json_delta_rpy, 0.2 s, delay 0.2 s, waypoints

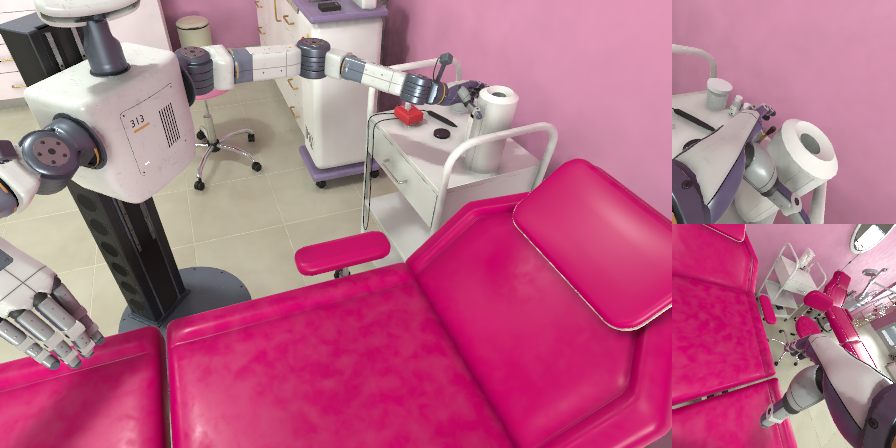R 419 -489 422, 0 0 -100, 100 0 0, 96, tips 15 -12 123, 21 106 124, 4 106 125, -13 107 122, -28 104 102. L 776 574 278, 92 4 -39, 5 -100 0, 96, tips 15 36 107, 21 -129 108, 4 -130 109, -13 -131 104, -31 -125 83. Base. Camera 851 -636 868, -30 67 -68, 91 41 0

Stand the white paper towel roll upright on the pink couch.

{"right": {"position": {"x": 0.0, "y": -0.1, "z": -0.1}}, "left": {"position": {"x": 2.6, "y": -1.0, "z": 0.0}, "rotation": {"roll": -0.3, "pitch": -0.7, "yaw": 3.0}, "thumb": {"thumb_x": 0.0, "thumb_y": 0.3, "thumb_z": -0.2}, "index": {"index_x": -0.1, "index_y": -1.1, "index_z": -0.9}, "middle": {"middle_x": 0.0, "middle_y": -0.5, "middle_z": -0.2}, "ring": {"ring_x": 0.1, "ring_y": -0.4, "ring_z": -0.3}, "little": {"little_x": 0.0, "little_y": -0.2, "little_z": -0.2}}, "base": {"forward": -0.1, "left": 0.0, "turn_left": 0.0}}
